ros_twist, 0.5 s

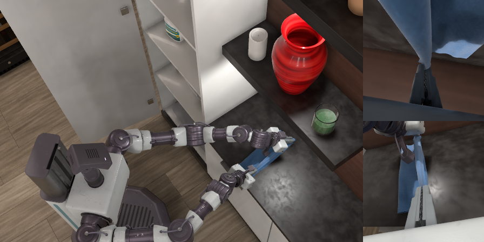R 671 259 48, 49 63 -61, 79 -61 0, 2. L 821 433 47, 67 40 -63, -52 86 0, 2. Camera 685 -598 2037, -17 46 -87, 98 19 -9

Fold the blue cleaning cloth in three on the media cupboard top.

right_twist: {linear: {x: -0.028, y: 0.023, z: -0.015}, angular: {x: 0.01, y: -0.01, z: 0.02}}
right_gripper: {position: 0.005}
left_twist: {linear: {x: -0.034, y: 0.025, z: -0.013}, angular: {x: -0.03, y: 0.06, z: 0.10}}
left_gripper: {position: 0.004}
